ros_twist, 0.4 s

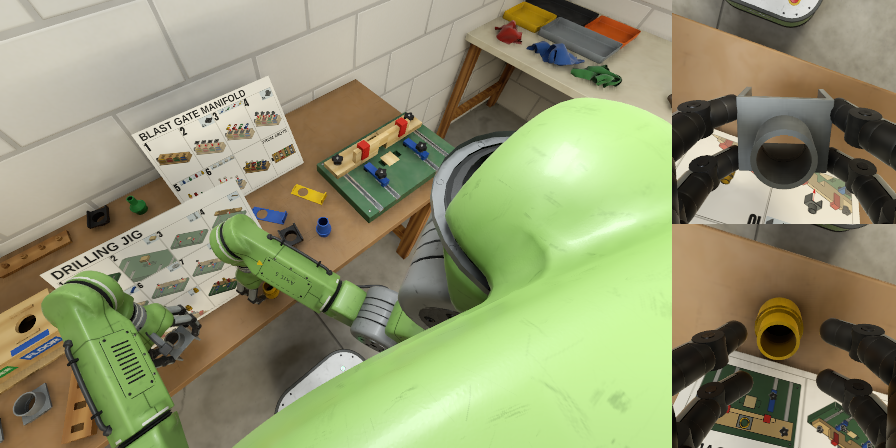R 396 -50 78, 0 0 -100, -31 95 0, 44, tips 18 -30 147, 18 30 147, -18 29 147, -18 -29 146. L 382 173 122, -13 -5 -99, -31 95 -1, 49, tips 18 33 146, 18 -32 146, -18 -33 146, -18 32 146. Base. Camera 85 -41 818, 40 -31 -86, -61 -79 0

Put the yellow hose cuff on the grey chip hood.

right_twist: {linear: {x: 0.000, y: 0.000, z: 0.000}, angular: {x: 0.00, y: 0.00, z: 0.00}}
right_gripper: {position: 0.044}
right_thumb: {thumb_x: 0.000, thumb_y: 0.000, thumb_z: 0.000}
right_index: {index_x: 0.000, index_y: 0.000, index_z: 0.000}
right_middle: {middle_x: 0.000, middle_y: 0.000, middle_z: 0.000}
right_ring: {ring_x: 0.000, ring_y: 0.000, ring_z: 0.000}
left_twist: {linear: {x: 0.003, y: 0.014, z: 0.006}, angular: {x: 0.01, y: 0.00, z: -0.63}}
left_gripper: {position: 0.034}
left_thumb: {thumb_x: 0.000, thumb_y: 0.000, thumb_z: 0.000}
left_index: {index_x: 0.000, index_y: 0.000, index_z: 0.000}
left_middle: {middle_x: 0.000, middle_y: 0.000, middle_z: 0.000}
left_ring: {ring_x: 0.000, ring_y: 0.000, ring_z: 0.000}
cmd_vel: {linear: {x: 0.000, y: 0.000}, angular: {z: 0.000}}
